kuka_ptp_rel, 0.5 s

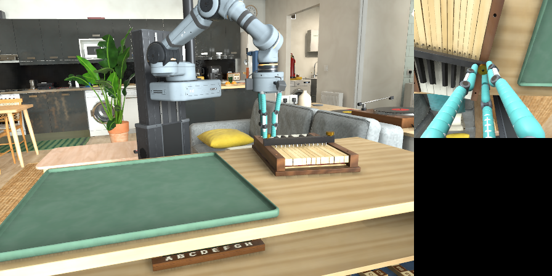R joints 64 -75 52 80 -15 57 161, 564 -57 96, -1 0 -100, 25 -97 0, 26. Torso joints 791. Base. Camera 1149 -894 303, -71 68 -21, 70 72 -4

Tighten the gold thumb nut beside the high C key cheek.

PTP_REL {A1 0.18, A2 -0.40, A3 -0.65, A4 0.46, A5 -0.08, A6 0.17, A7 0.19}
GRIP(18.3)
